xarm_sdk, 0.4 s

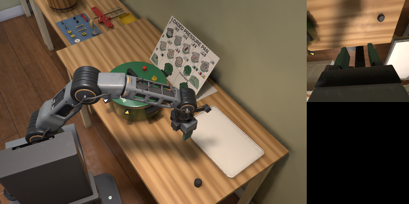R -111 -503 267, 1 1 -100, -96 -27 -1, 50. Base. Camera -696 -168 1254, 60 -22 -77, -35 -94 0
arm.set_servo_cartesian([-110.9, -502.9, 266.6, -179.3, 0.2, -74.5])
arm.set_gripper_position(451)
base.move(0.0, 0.0, 0.0)

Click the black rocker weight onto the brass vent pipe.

arm.set_servo_cartesian([-181.7, -529.9, 174.5, -180.0, -0.1, -71.6])
